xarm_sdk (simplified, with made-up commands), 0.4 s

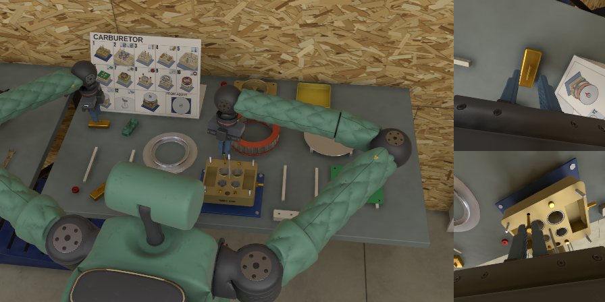R 562 -52 141, -20 4 -98, -17 -98 0, 9. L 718 474 57, 0 0 -100, 99 13 0, 30. Base. Camera -575 -334 1512, 63 15 -76, 21 -98 -2
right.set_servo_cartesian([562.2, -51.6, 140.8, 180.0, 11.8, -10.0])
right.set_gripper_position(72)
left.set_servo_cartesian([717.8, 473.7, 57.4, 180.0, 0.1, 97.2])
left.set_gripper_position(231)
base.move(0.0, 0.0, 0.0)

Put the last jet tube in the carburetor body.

right.set_servo_cartesian([561.2, -51.9, 132.3, 179.9, 11.9, -10.0])
right.set_gripper_position(0)
left.set_servo_cartesian([717.9, 473.8, 57.3, 180.0, 0.1, 97.2])
